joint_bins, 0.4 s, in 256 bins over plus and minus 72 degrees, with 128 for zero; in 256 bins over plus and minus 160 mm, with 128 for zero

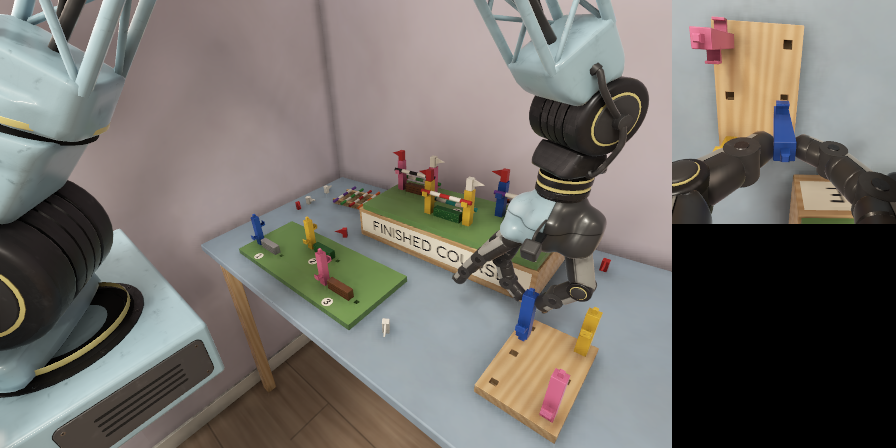R joints 35 34 3 110 1 37 -123, 580 -322 153, 0 4 -100, 0 100 4, 12, tips 0 -19 175, 30 103 172, 0 16 177, -30 103 173. Torso joints 500. Base. Camera 114 -432 544, 56 66 -50, 71 -69 -12

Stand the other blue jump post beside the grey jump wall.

109 121 127 140 130 122 145 0 128 128 128 128 124 129 128 128 128 128 126 128 128 128 128 128
